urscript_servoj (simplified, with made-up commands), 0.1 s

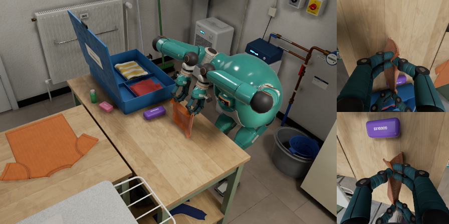R joints 137 56 -68 116 98 -98 -89, 464 -50 954, 31 1 -95, -95 1 -31, 0, tips 0 -8 143, 12 7 145, -12 7 144. L joints 149 63 -84 118 -76 88 87, 462 77 953, 30 1 -95, 95 0 30, 0, tips 0 6 142, 12 -6 144, -12 -7 144. Torso joints 302. Base. Camera 1243 947 1925, -45 -62 -64, -83 56 4
right: servoj([2.3899, 0.9806, -1.1802, 2.0204, 1.7034, -1.7126, -1.5449])
right: rq_move(255)
right: set_thumb([0.000, -0.008, 0.143])
right: set_index([0.012, 0.007, 0.145])
right: set_middle([-0.012, 0.007, 0.144])
left: servoj([2.6072, 1.0982, -1.4657, 2.0657, -1.3344, 1.5353, 1.5168])
left: rq_move(255)
left: set_thumb([0.000, 0.006, 0.142])
left: set_index([0.012, -0.006, 0.144])
left: set_middle([-0.012, -0.007, 0.144])
set_torso([0.302])
set_base([0.000, 0.000, 0.0000])

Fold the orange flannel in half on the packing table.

right: servoj([2.3624, 0.9746, -1.1939, 1.9894, 1.6642, -1.6976, -1.5805])
right: set_thumb([0.000, 0.018, 0.126])
right: set_index([0.012, -0.013, 0.134])
right: set_middle([-0.012, -0.012, 0.134])
left: servoj([2.5764, 1.0928, -1.4780, 2.0386, -1.3704, 1.5200, 1.4901])
left: set_thumb([0.000, -0.017, 0.127])
left: set_index([0.012, 0.012, 0.134])
left: set_middle([-0.012, 0.012, 0.134])
